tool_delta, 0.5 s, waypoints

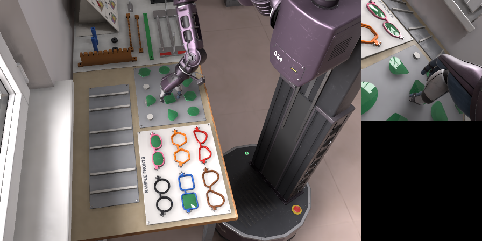R -32 1083 868, -1 100 -1, -93 -2 -36, 33, tips 12 8 105, 12 71 105, 5 37 62, -8 34 55, -17 33 50. Base. Camera 1119, 0 82 58, 100 -1 0

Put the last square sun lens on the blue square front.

R477496509500500500499t500500500i500500501m500500501r500500499l500500500 B500500500
